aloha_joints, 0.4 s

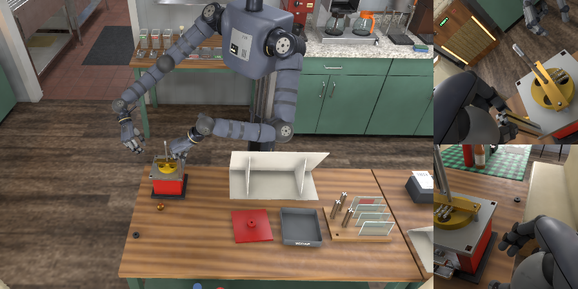R joints 45 22 -45 39 98 -63 -47, 590 -154 952, -34 39 -85, 72 69 2, 41, tips 15 19 124, 24 75 125, 6 75 125, -10 40 66, -21 39 60. L joints 29 27 -38 96 41 -63 -5, 554 101 1032, 4 -2 -100, -74 67 -4, 1, tips 15 -36 124, 16 -60 125, 7 -45 62, -10 -43 56, -22 -42 51. Torso joints 928. Base. Camera 1126 972 2000, -51 -56 -65, -75 66 1
[0.502, 0.470, -0.671, 1.673, 0.718, -1.093, -0.088, 0.01, 0.015, -0.036, 0.124, 0.016, -0.060, 0.125, 0.007, -0.045, 0.062, -0.010, -0.043, 0.056, -0.022, -0.042, 0.051, 0.789, 0.380, -0.790, 0.674, 1.713, -1.103, -0.820, 0.43, 0.015, 0.019, 0.124, 0.024, 0.075, 0.125, 0.006, 0.075, 0.125, -0.010, 0.040, 0.066, -0.021, 0.039, 0.060, 0.928, 0.000, 0.000, 0.000]

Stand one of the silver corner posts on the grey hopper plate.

[0.501, 0.467, -0.673, 1.655, 0.719, -1.080, -0.098, 0.00, 0.016, -0.044, 0.121, 0.017, -0.050, 0.122, 0.007, -0.045, 0.062, -0.011, -0.042, 0.056, -0.021, -0.041, 0.051, 0.791, 0.377, -0.790, 0.668, 1.713, -1.104, -0.823, 0.43, 0.015, 0.018, 0.124, 0.024, 0.075, 0.125, 0.006, 0.075, 0.125, -0.010, 0.040, 0.066, -0.021, 0.039, 0.060, 0.928, 0.000, 0.000, 0.000]
